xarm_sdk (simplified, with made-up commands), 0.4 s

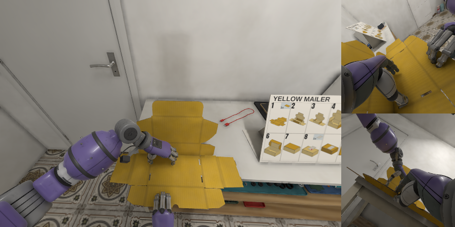R 316 58 772, 88 15 -46, 45 8 89, 0, tips 15 38 123, 21 51 125, 3 52 124, -12 50 119. L 441 63 798, 5 1 -100, -9 100 1, 75, tips 15 -2 124, 21 -92 125, 4 -92 125, -13 -93 122. Base. Camera 172 6 1314, 74 6 -66, 8 -100 0
right.set_servo_cartesian([315.6, 57.6, 771.7, 117.2, 0.3, 99.9])
right.set_gripper_position(0)
right.move_thumb(15.4, 38.4, 123.0)
right.move_index(21.2, 51.3, 124.8)
right.move_middle(2.8, 52.1, 123.9)
right.move_ring(-12.5, 49.7, 119.3)
left.set_servo_cartesian([441.1, 63.4, 798.1, 179.7, 2.7, -174.8])
left.set_gripper_position(666)
left.move_thumb(14.7, -1.7, 124.2)
left.move_index(21.1, -91.9, 125.2)
left.move_middle(4.0, -91.9, 125.3)
left.move_ring(-12.6, -92.7, 121.7)
base.move(0.0, 0.0, 0.0)

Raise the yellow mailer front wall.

right.set_servo_cartesian([315.5, 57.5, 769.5, 117.9, 0.2, 99.7])
right.move_thumb(20.2, 70.4, 106.4)
right.move_index(18.1, 23.6, 108.0)
right.move_middle(4.9, 45.1, 120.1)
right.move_ring(-10.6, 41.3, 114.5)
left.set_servo_cartesian([441.3, 64.3, 765.4, 180.0, 2.9, -174.6])
left.set_gripper_position(663)
left.move_thumb(14.8, -2.2, 124.2)
left.move_index(21.1, -91.5, 125.2)
left.move_middle(4.0, -91.3, 125.3)
left.move_ring(-12.6, -92.9, 121.7)
base.move(-0.1, -0.1, 0.0)
